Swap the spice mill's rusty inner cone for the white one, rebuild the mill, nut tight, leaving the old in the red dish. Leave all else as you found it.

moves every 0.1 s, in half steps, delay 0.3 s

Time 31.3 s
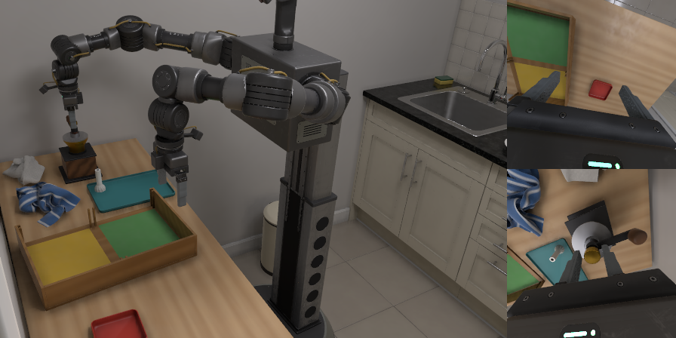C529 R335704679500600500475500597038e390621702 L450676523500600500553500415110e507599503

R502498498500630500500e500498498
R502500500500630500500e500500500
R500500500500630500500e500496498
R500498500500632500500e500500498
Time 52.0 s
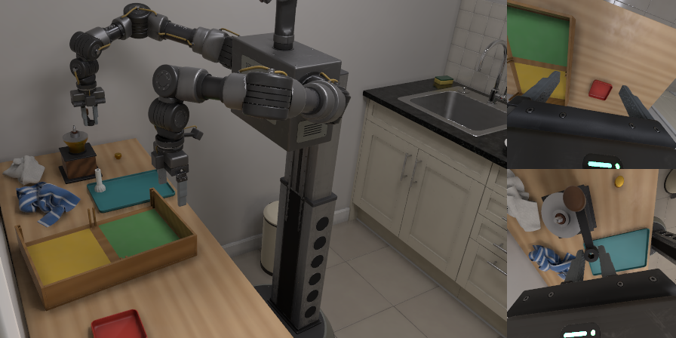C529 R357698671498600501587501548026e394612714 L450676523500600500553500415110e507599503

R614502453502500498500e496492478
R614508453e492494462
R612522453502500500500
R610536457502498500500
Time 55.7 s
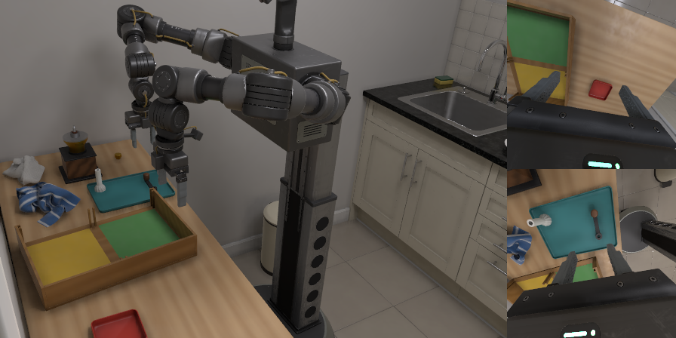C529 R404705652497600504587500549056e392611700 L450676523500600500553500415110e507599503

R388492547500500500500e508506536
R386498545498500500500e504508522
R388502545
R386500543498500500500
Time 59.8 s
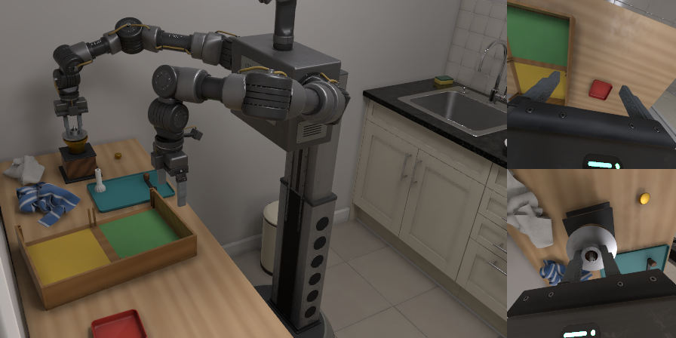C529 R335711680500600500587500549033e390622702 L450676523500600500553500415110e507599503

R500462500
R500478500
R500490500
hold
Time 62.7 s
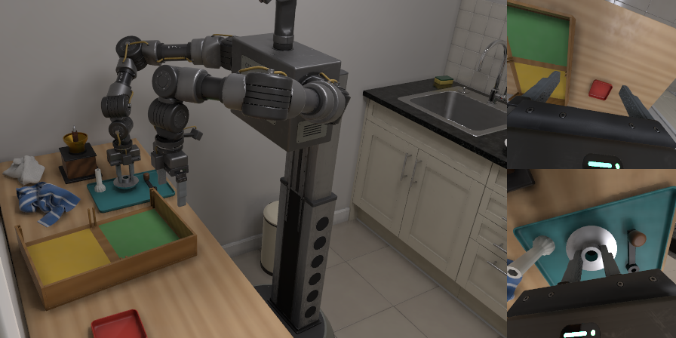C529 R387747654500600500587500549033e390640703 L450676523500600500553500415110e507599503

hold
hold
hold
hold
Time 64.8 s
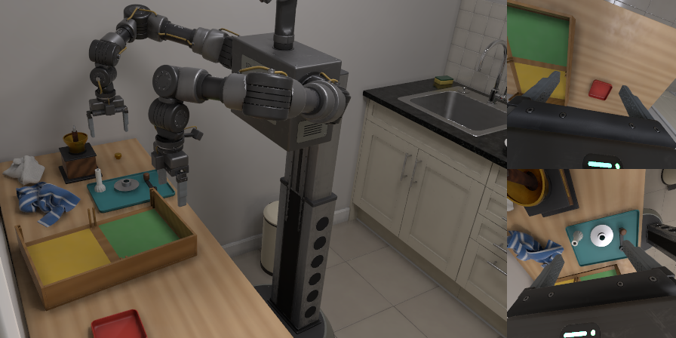C529 R372700662500600500587500549110e394612715 L450676523500600500553500415110e507599503

R399502553
R405504551
R430510539
R454516524
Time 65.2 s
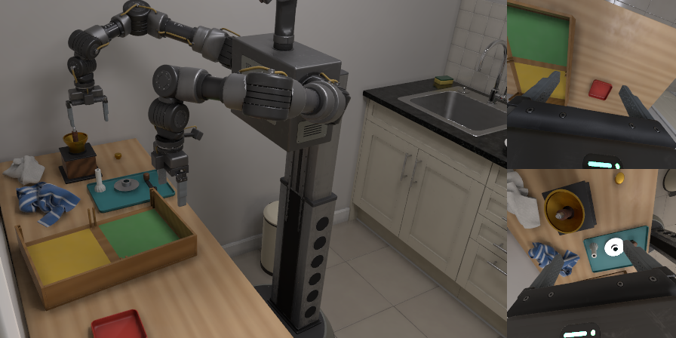C529 R351697672501600500587499549110e394609711 L450676523500600500553500415110e507599503

R480522512
R492522504500500502500
R500516502
hold
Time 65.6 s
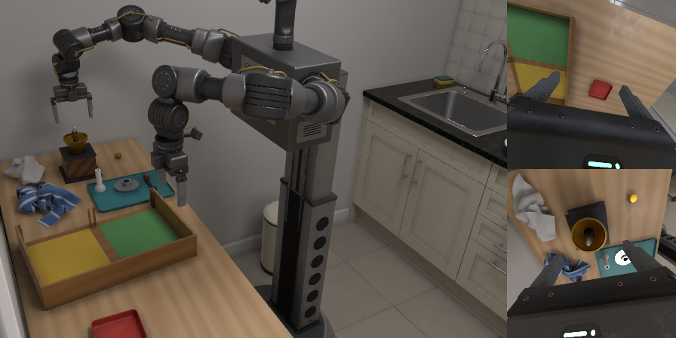C529 R336698680501600500587499549110e392613703 L450676523500600500553500415110e507599503

R500502500
hold
hold
R500512498
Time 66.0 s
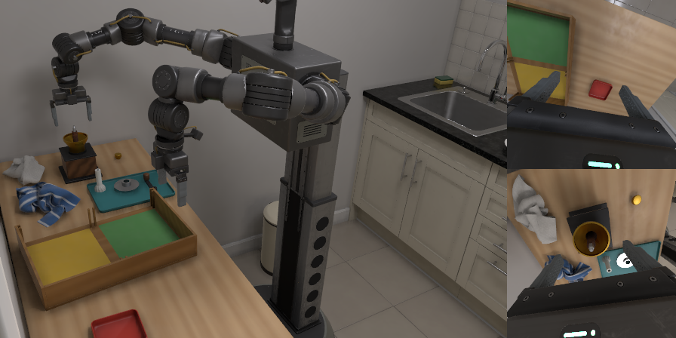C529 R335701680500600500587500549110e391615702 L450676523500600500553500415110e507599503

R500526498
R502548498
R500560498
R500564500e494546500
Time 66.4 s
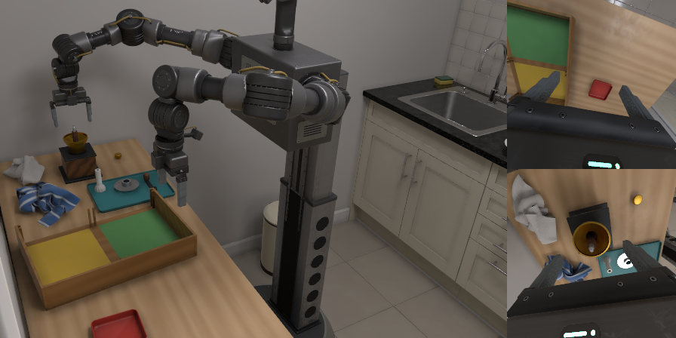C529 R335703680500600500587500549110e391616702 L450676523500600500553500415110e507599503

R500556500e496542498
R500542500e498536496
R500528500e498524498
Re498508500
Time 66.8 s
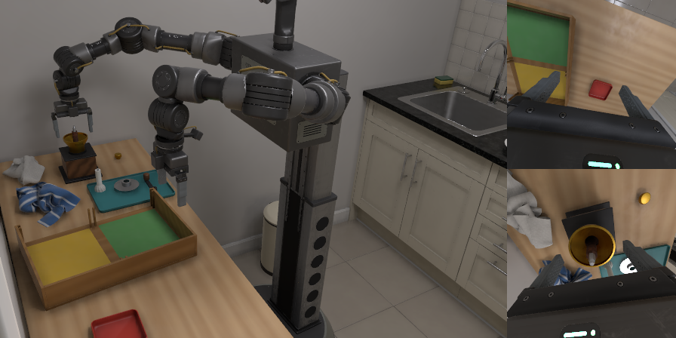C529 R335714680500600500587500549110e390623701 L450676523500600500553500415110e507599503

hold
hold
R500502500500500500460
R500500500500500500460
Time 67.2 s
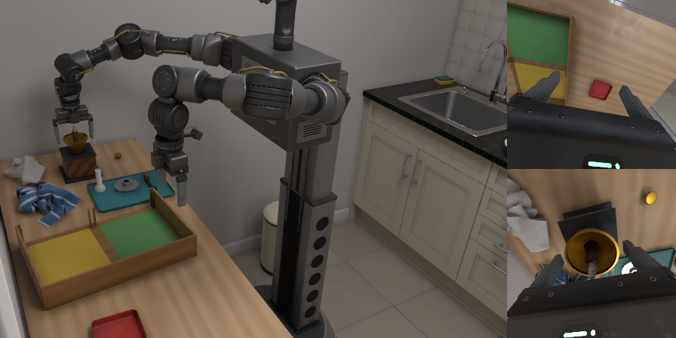C529 R335719680500600500587500549110e390628701 L450676523500600500553500415110e507599503

R500500500500500500460
R502498500500500500460
R502498500500500500490
R500498500500500500490
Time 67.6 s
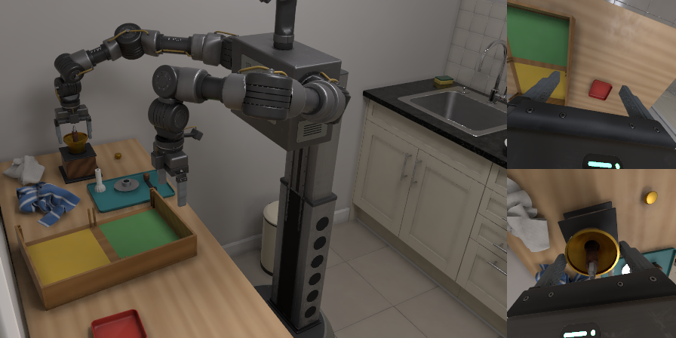C529 R335719680500600500587500549091e390628701 L450676523500600500553500415110e507599503

R500498500500500500490
R500490500
R502478502
R502456502
R504440500
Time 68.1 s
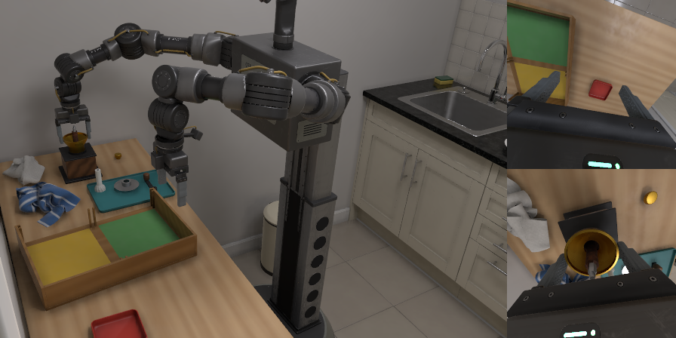C529 R335719680500600500587500549091e390628701 L450676523500600500553500415110e507599503

R502426500
R502420500
R500418498
R500422496
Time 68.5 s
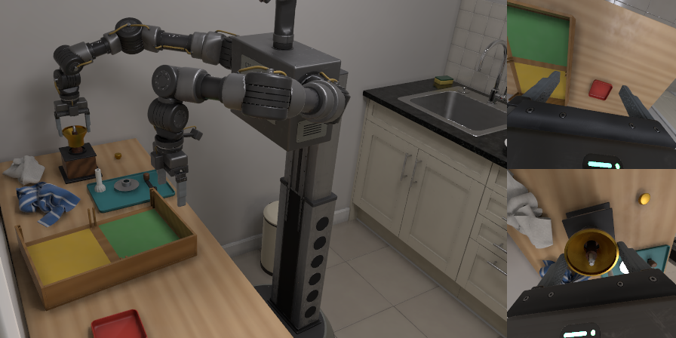C529 R336710680500600500587500549091e390623702 L450676523500600500553500415110e507599503

R500436498
R502454498
R502474500
hold
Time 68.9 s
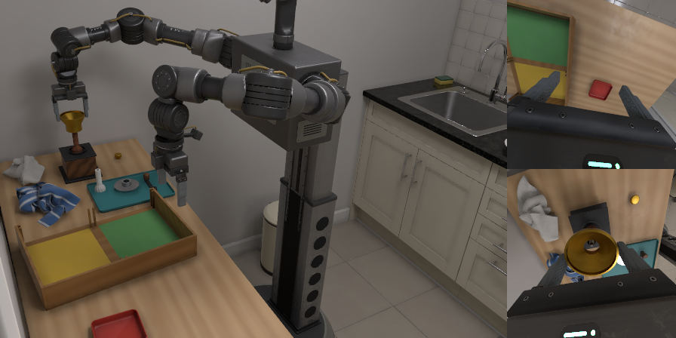C529 R335695680500600500587500549091e391614703 L450676523500600500553500415110e507599503

hold
hold
R508488500
R522480502
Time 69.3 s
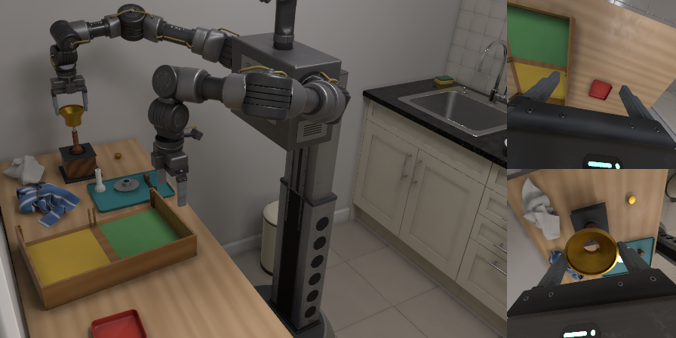C529 R336691680500600500587500549091e392611702 L450676523500600500553500415110e507599503

R554480507e521472566
R586490517e531470596
R610496523e539482614
R618502527e539500608
R620518527e537518598
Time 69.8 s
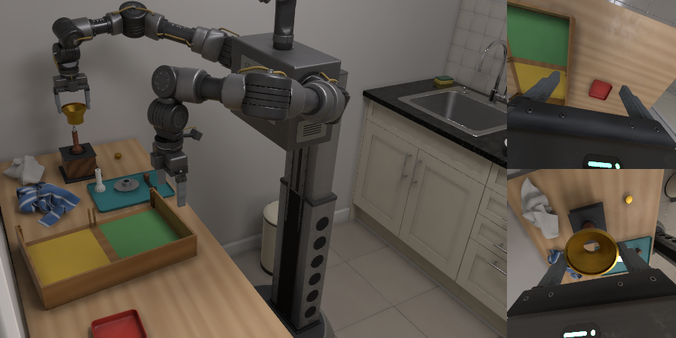C529 R340688680500600500587500549091e394608708 L450676523500600500553500415110e507599503

R616536523e533528582
R604560519
R588580517
R568598513
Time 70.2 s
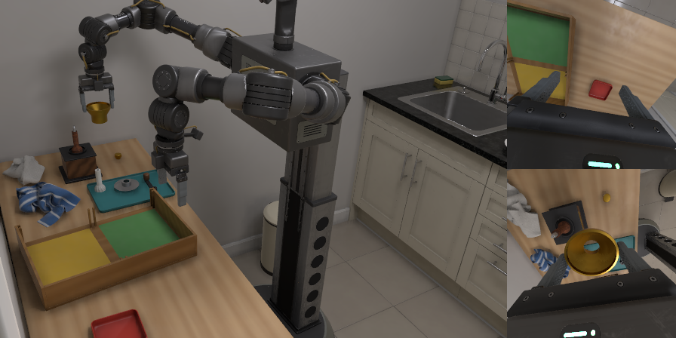C529 R362689685499600500587501549091e401607730 L450676523500600500553500415110e507599503

R544608510
R524616508
R510618504e488564492
R504616502e486568484
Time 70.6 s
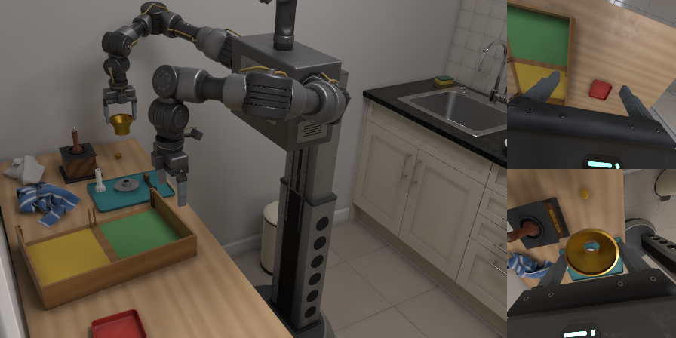C529 R379704689499600500587501549091e405616740 L450676523500600500553500415110e507599503

R504606500e486562480
R502582500
R500556498
R498534498
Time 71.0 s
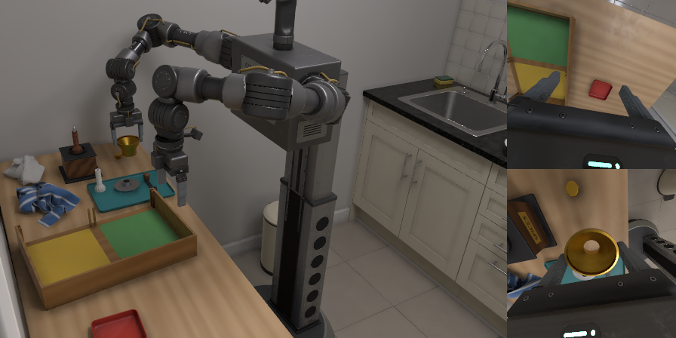C529 R383728690500600500587500549091e403628738 L450676523500600500553500415110e507599503

R500524498
R500512500
R500504500500500500520
hold
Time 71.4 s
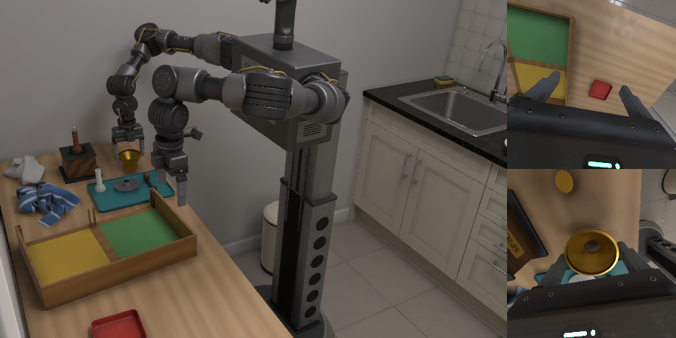C529 R383741690500600500587500549091e401635735 L450676523500600500553500415110e507599503

hold
hold
hold
hold
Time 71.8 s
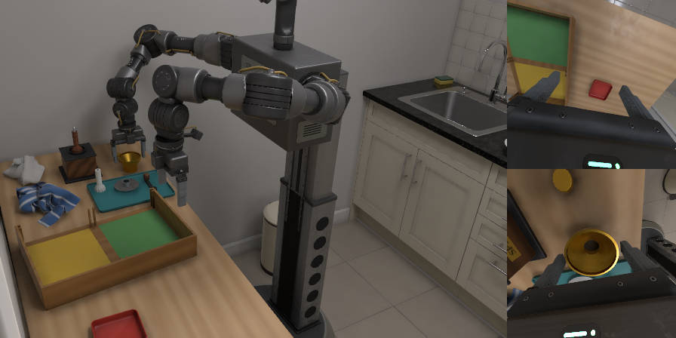C529 R383743689500600500587500549109e401636735 L450676523500600500553500415110e507599503

R500484500
R500462500500502500500
R500428500500508500500
R502400500498518500500
R496384498496530498500e518448526
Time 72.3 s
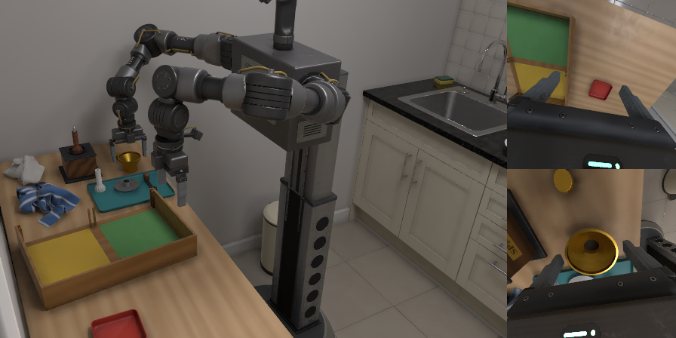C529 R383741690500600500587500549110e401636735 L450676523500600500553500415110e507599503

R484382498496542498460e516452522
R464386492496556498460e508456508
R444394487494570498460e502456496
R420408479490584498460e492452478
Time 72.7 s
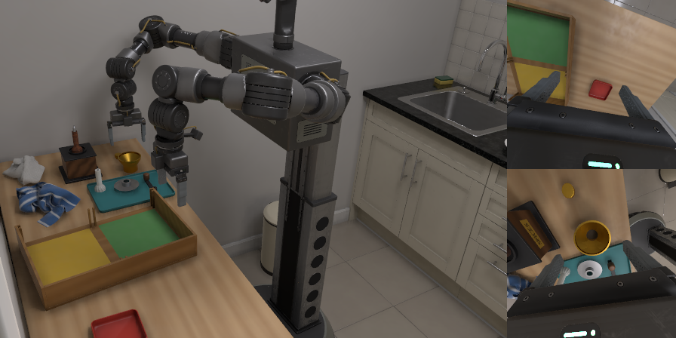C529 R382721689500600498594501535110e404629741 L450676523500600500553500415110e507599503

R404430477490592500467e484462466
R390454475490594502500e475476452
R382472475490594504500
R378488475492592506500
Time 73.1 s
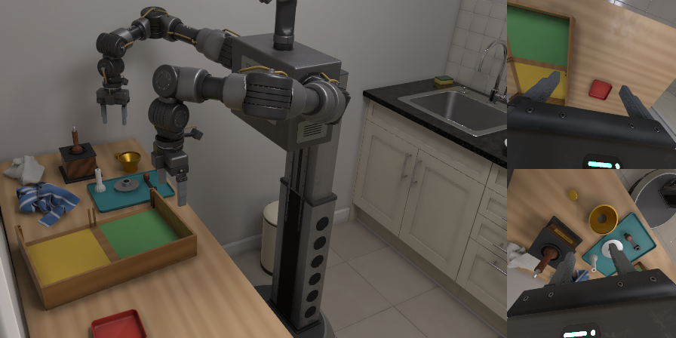C529 R370702686499600493599500486056e405619740 L450676523500600500553500415110e507599503

R382498477494588508500
R408508481496568508500
R440514489498544506500
R470520496498522504500
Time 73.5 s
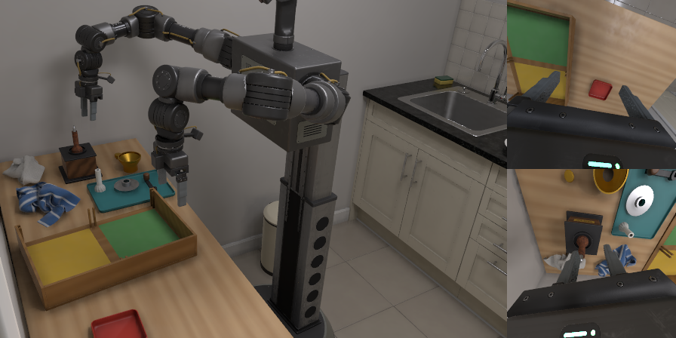C529 R346697682491599490571500429044e399616729 L450676523500600500553500415110e507599503

R490522500
R498516502
hold
hold
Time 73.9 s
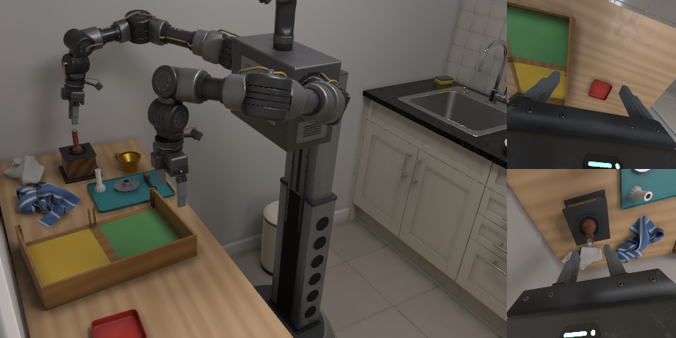C529 R335700679485599491548500412044e395619719 L450676523500600500553500415110e507599503

hold
hold
hold
R500512500
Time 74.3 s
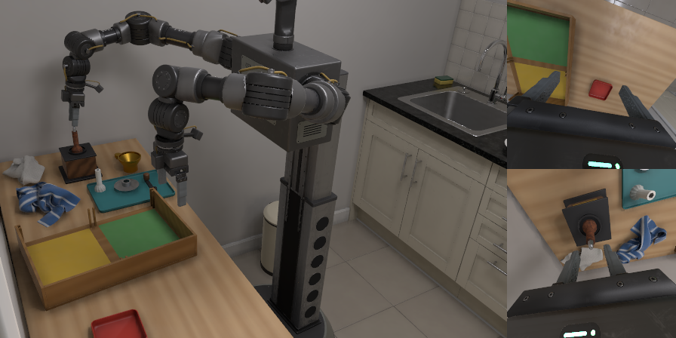C529 R335701680485598491548500412044e395620720 L450676523500600500553500415110e507599503

R500526500500502500500
R500546498
R500560498
R500562500e496524494
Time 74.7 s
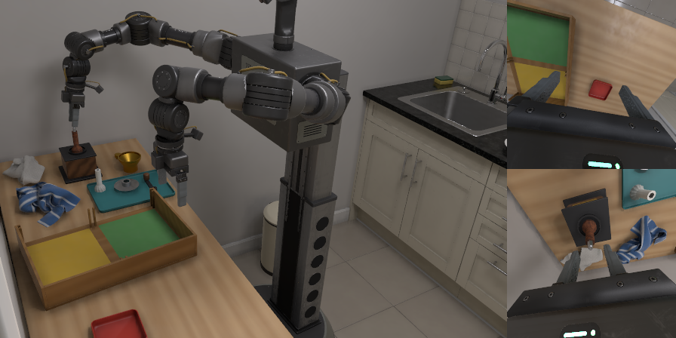C529 R335703679485598491548500413044e395620720 L450676523500600500553500415110e507599503

R500554502
R500538502
R500526500
R502512500
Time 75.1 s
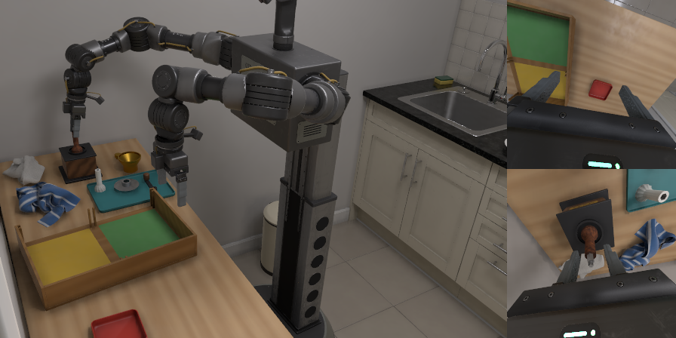C529 R335714679485598492548500412044e394626718 L450676523500600500553500415110e507599503

hold
hold
R500500500500500500460
R500500500500500500460
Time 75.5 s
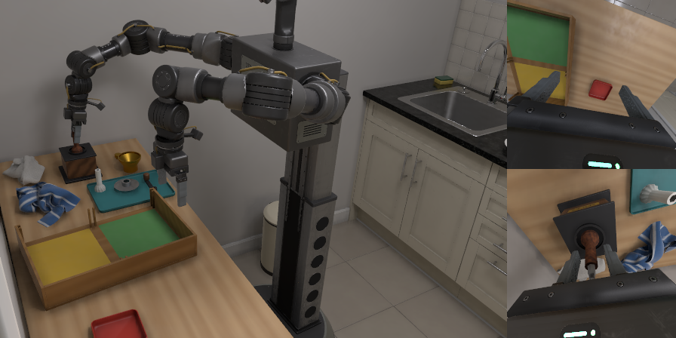C529 R335718679485598492548500412044e393628718 L450676523500600500553500415110e507599503

R500500500500500500460
R500500500500500500465
hold
hold
R502498498
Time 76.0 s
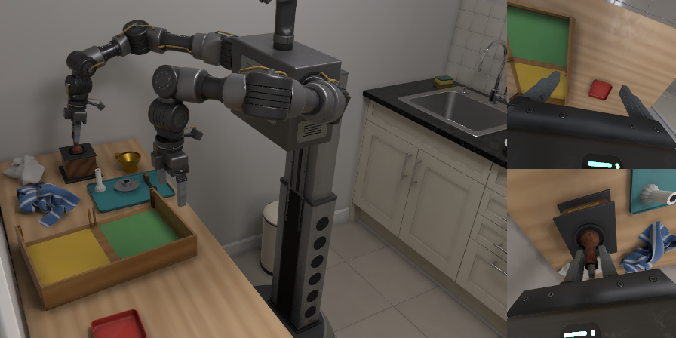C529 R335718679485598492548500412020e393628718 L450676523500600500553500415110e507599503

R502490500
R500478500
R500458500
R500444500
R500434498
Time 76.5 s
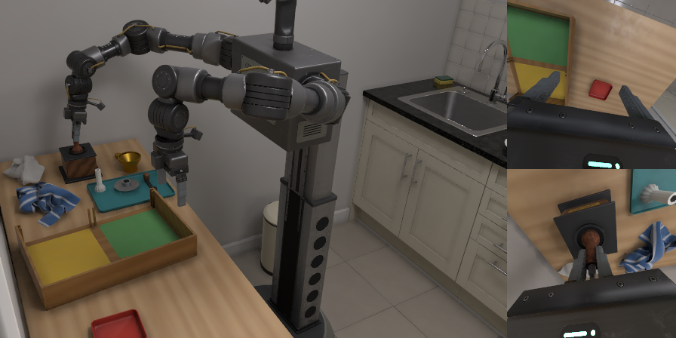C529 R335718680485598492548500412018e393628718 L450676523500600500553500415110e507599503

R500430498
R500426498
R500426498
R500426496
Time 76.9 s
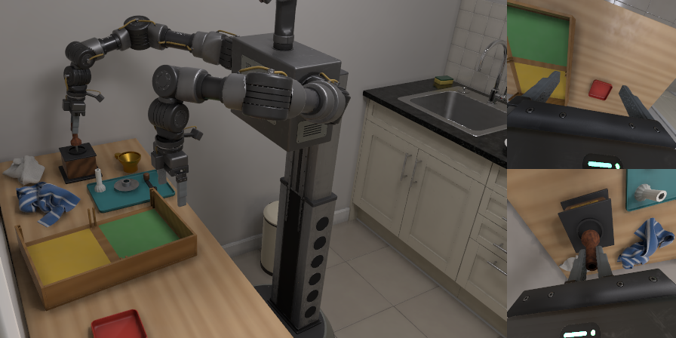C529 R335709680485598492548500412018e394624719 L450676523500600500553500415110e507599503

R500430494e506452492
R500440496e506454492
R502454498e506464496
R502476500e504482498
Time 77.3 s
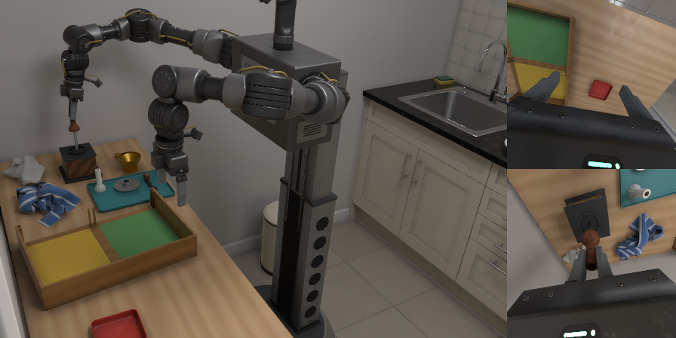C529 R335694679485599492548500412018e395617719 L450676523500600500553500415110e507599503

hold
hold
hold
hold
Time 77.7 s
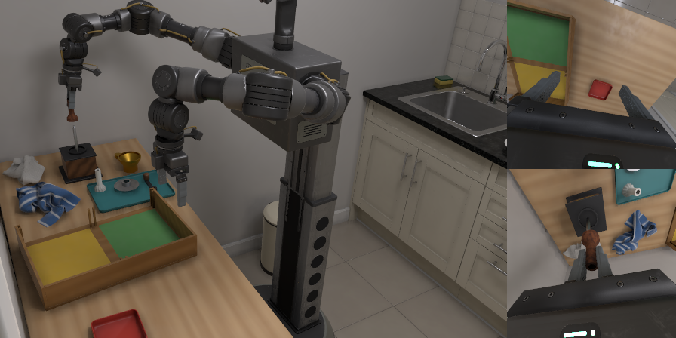C529 R335685679485598492548500412018e396610718 L450676523500600500553500415110e507599503

R502498500 B500500502
B500500508
B500500516
B500500525
